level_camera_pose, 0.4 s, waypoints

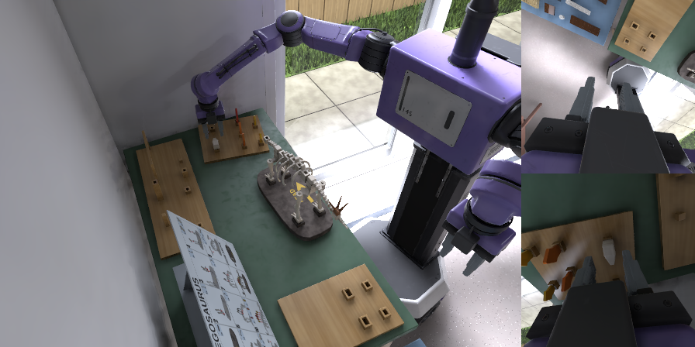R -210 940 1069, 1 100 0, -98 1 -22, 43. L 350 672 381, 0 100 0, -59 0 80, 40. Base. Camera 1822, -3 74 68, 100 4 0
R448735517501600500402501478043 L587668345500600500441500580040 B500500500

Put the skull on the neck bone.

R447750518500600500402500479043
